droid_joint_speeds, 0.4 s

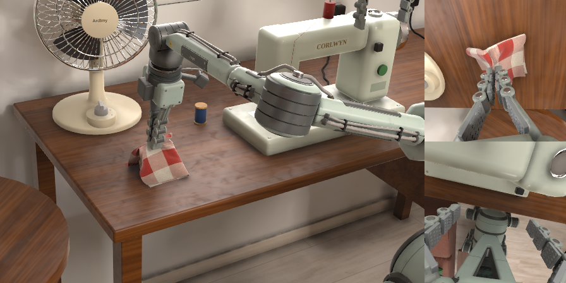R joints 133 11 -100 79 -49 98 -113, 480 39 1030, 0 0 -100, 0 -100 0, 116. L joints -30 109 27 81 107 -77 -89, 543 564 834, 19 0 -98, -98 -1 -19, 2. Torso joints 223. Camera -594 1158 1533, 74 -48 -48, -52 -85 5

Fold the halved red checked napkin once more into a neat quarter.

[0.00, 0.00, 0.00, 0.00, 0.00, 0.00, 0.00, 0.00, 0.54, -0.48, 0.00, 0.36, -0.47, 0.07, 0.15, 0.96, 0.000]
